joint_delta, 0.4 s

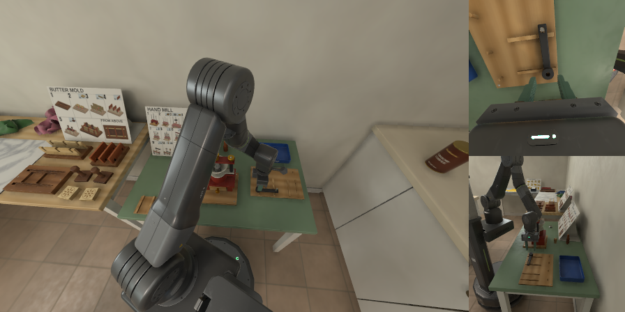R joints 96 52 92 -1 36 -118, -56 -474 77, -1 0 -100, -39 92 0, 43. Torso joints 489. Base. Head -61 50. Camera -134 -70 775, 31 -56 -77, -88 -48 0

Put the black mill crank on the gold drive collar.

R501524502505471485500 B500500500
